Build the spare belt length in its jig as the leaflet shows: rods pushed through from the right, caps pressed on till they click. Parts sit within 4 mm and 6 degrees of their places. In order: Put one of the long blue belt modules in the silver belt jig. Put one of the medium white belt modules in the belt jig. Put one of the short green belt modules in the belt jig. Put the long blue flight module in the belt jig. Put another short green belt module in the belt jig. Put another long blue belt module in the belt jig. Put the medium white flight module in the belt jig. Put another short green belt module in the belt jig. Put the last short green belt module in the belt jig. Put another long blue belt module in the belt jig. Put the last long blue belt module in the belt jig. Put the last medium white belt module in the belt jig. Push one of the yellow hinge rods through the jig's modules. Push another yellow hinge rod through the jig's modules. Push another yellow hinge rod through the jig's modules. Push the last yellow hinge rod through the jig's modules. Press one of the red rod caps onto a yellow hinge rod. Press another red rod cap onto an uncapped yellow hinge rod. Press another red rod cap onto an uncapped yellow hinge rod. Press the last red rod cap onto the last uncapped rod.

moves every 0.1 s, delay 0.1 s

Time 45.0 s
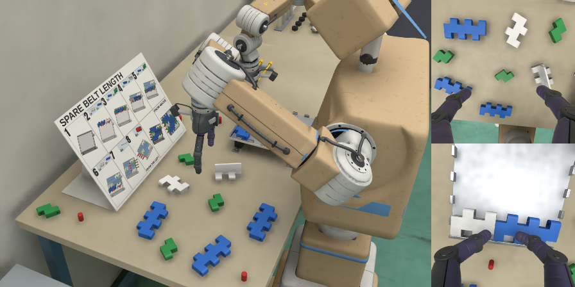C538 R525717574510599497468500405029t500477645i500523645e561627605 L488698493499600500525500597096t500558646i500445647e496611441

R470497471501490504500t500498501i500502501 L470511473500493501500t500493500i500511500
R470497471501490505500t500498501i500503501 L470511473500492501500t500492500i500511500
R470497471501490505500 L470511475500493500500t500492500i500511500
R468497470501490504500 L468513476500493500500t500492500i500512500
R467500472501489503500 L469514477500492501500t500492500i500512500
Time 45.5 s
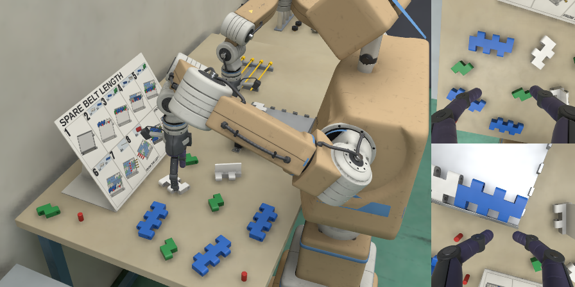C538 R508716560504600500486501401028t500477646i500522646e548626592 L471705480500600500512500599069t500547646i500461647e491616431

R468504474500488503500 L469515477500491501500t500492500i500512500
R470509475500487502500 L469517478500491501500t500491500i500506500
R471513476500486501500 L469518479500491501500t500488500i500506500
R471516476500486501500 L470517480500491501500t500488500i500504500
R471517477500486501500 L470517480500491501500t500497499i500503499
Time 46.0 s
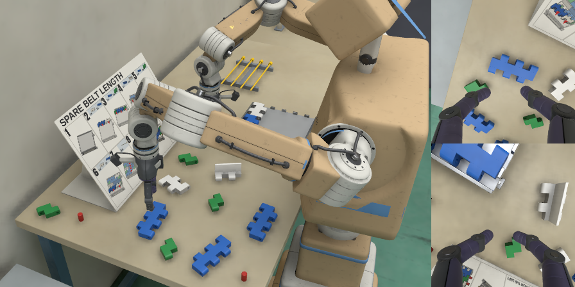C538 R491721547502600501509501400029t500477646i500522646e536629574 L454714468499600500496500600041t500532647i500474647e486623426

R473518479500487501500 L471517480500491501500t500491497i500516495e493526504
R478519483500489502500 L473516481500492501500t500497500i500502500e494527506
R488518491500494502500 L479513485500494500500t500490498i500511497
R498515499 L486508490500496501500t500499501i500493502
R502508502
